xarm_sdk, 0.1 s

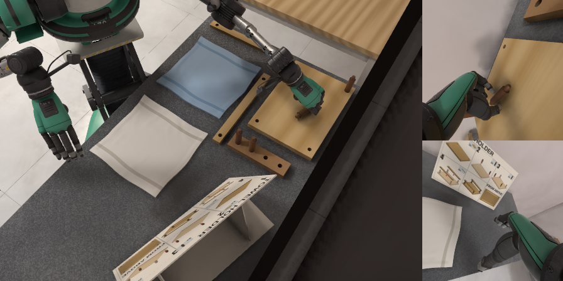R 456 -198 213, 0 0 -100, 100 0 0, 96, tips 15 -12 123, 21 106 124, 4 106 125, -13 107 122, -28 104 102. L 577 509 42, -9 41 -91, -98 -21 0, 17, tips 15 -25 124, 15 -70 126, 6 -43 74, -10 -40 66, -22 -39 59. Base. Camera 1093 -113 1077, -46 23 -86, 46 89 0
right.set_servo_cartesian([455.7, -198.4, 212.7, -179.9, 0.0, 89.9])
right.set_gripper_position(850)
right.move_thumb(15.0, -11.9, 123.1)
right.move_index(21.1, 105.6, 124.2)
right.move_middle(3.9, 106.2, 125.3)
right.move_ring(-12.5, 106.7, 121.6)
right.move_little(-28.2, 104.3, 102.2)
left.set_servo_cartesian([576.8, 508.6, 41.5, -179.9, 25.1, -77.9])
left.set_gripper_position(150)
left.move_thumb(14.9, -24.6, 124.4)
left.move_index(15.4, -69.6, 125.5)
left.move_middle(6.4, -43.4, 74.0)
left.move_ring(-10.1, -40.2, 66.0)
left.move_little(-21.6, -39.3, 59.3)
base.move(0.0, 0.0, 0.0)

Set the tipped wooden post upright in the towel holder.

right.set_servo_cartesian([455.8, -198.5, 212.6, -180.0, 0.0, 89.9])
left.set_servo_cartesian([576.9, 504.7, 42.2, -179.6, 32.9, -79.2])
left.set_gripper_position(151)
left.move_thumb(15.2, -25.2, 124.7)
left.move_index(15.3, -69.4, 125.5)
left.move_middle(6.5, -43.7, 74.3)
left.move_ring(-10.1, -40.3, 66.2)
left.move_little(-21.4, -39.6, 59.0)
base.move(0.0, -0.1, 0.0)
